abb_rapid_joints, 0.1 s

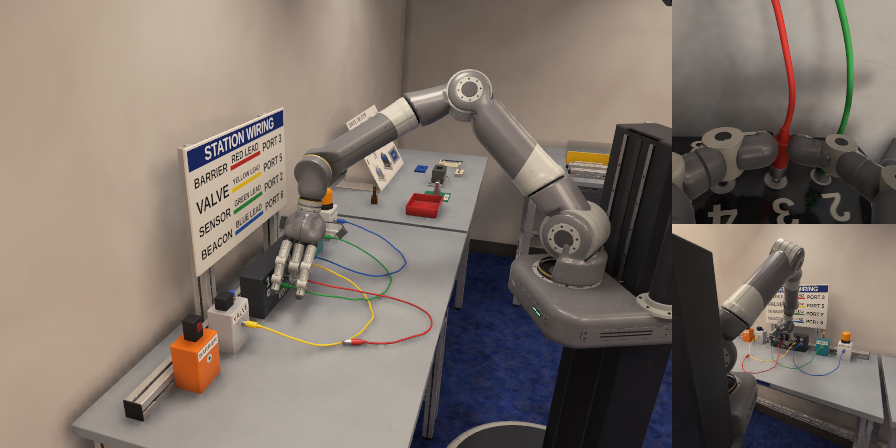R joints 49 43 42 90 -31 57 -97, 675 -144 57, 19 22 -96, 25 93 26, 5, tips 0 -16 157, 30 94 176, 0 12 159, -30 94 176. Torso joints 695. Base. Camera 694 1021 699, -9 -92 -39, -100 10 1
MoveAbsJ [48.8,42.9,42.0,90.3,-31.1,57.3,-96.6], vmax, fine, tool0;
g_MoveTo 5.3;
Set_thumb [0.0,-16.5,156.9];
Set_index [30.3,94.4,175.8];
Set_middle [0.0,12.2,158.9];
Set_ring [-30.3,94.2,175.9];
Set_torso [695.1];
Set_base [0.0,0.0,0.0];

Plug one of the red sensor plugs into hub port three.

MoveAbsJ [48.3,43.6,41.7,88.8,-31.5,58.1,-97.0], vmax, fine, tool0;
g_MoveTo 0.0;
Set_thumb [0.0,-1.8,147.1];
Set_index [30.3,94.5,175.7];
Set_middle [0.0,-8.9,146.6];
Set_ring [-30.3,94.3,175.8];
